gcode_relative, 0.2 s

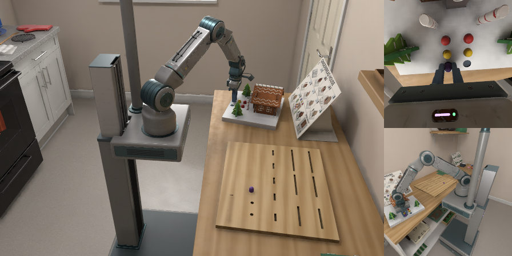R 386 479 42, 0 0 -100, -23 -97 0, 18. Base. Camera 359 -1272 984, -10 83 -55, 99 11 -1

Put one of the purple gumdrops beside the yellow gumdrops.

G91 G1 X-0.6 Y-0.6 Z-1.9 A0.0 B0.0 C0.0 S16.6
